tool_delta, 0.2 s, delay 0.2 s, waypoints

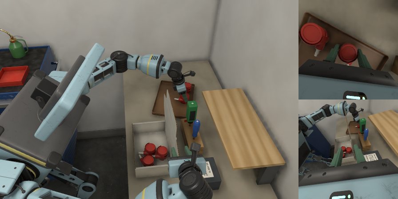R 94 720 521, -10 42 90, 99 0 10, 35. L 194 987 1100, 34 94 1, 4 0 -100, 55. Base. Camera 1788, -1 68 74, 100 2 0

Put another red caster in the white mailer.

R500499500500500500500 L512509416500500501485 B499499500
